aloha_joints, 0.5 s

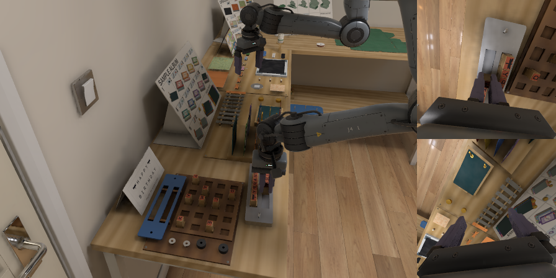R joints -15 4 -1 117 15 -102 32, 340 -272 210, 0 0 -100, 71 71 0, 94. L joints -27 15 -11 100 -21 -69 -51, 225 225 44, 0 0 -100, 100 5 0, 15. Torso joints 771. Base. Camera 238 953 735, 18 -79 -58, -98 -20 -2
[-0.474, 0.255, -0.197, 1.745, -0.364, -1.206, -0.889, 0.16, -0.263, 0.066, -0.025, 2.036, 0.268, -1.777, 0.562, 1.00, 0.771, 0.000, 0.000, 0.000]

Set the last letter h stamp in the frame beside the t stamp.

[-0.463, 0.260, -0.216, 1.721, -0.348, -1.189, -0.887, 0.00, -0.262, 0.066, -0.024, 2.036, 0.268, -1.778, 0.561, 1.00, 0.771, 0.000, 0.000, 0.000]
